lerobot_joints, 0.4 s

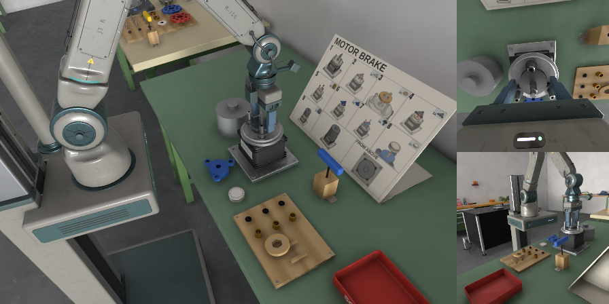R joints -1 25 1 116 0 39 -8, 503 10 147, -1 0 -100, 16 -99 0, 72. Torso joints 545. Base. Camera 247 -672 737, 15 70 -70, 95 -29 -8
{"j1.pos": -0.6, "j2.pos": 25.5, "j3.pos": 0.7, "j4.pos": 116.2, "j5.pos": -0.4, "j6.pos": 38.7, "j7.pos": -7.5, "grip.pos": 65, "t1.pos": 544.5, "forward.pos": 0.0, "left.pos": 0.0, "turn_left.pos": 0.0}

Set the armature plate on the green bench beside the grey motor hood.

{"j1.pos": -0.5, "j2.pos": 25.9, "j3.pos": 0.7, "j4.pos": 116.4, "j5.pos": -0.3, "j6.pos": 37.9, "j7.pos": -7.6, "grip.pos": 65, "t1.pos": 544.6, "forward.pos": 0.0, "left.pos": 0.0, "turn_left.pos": 0.0}
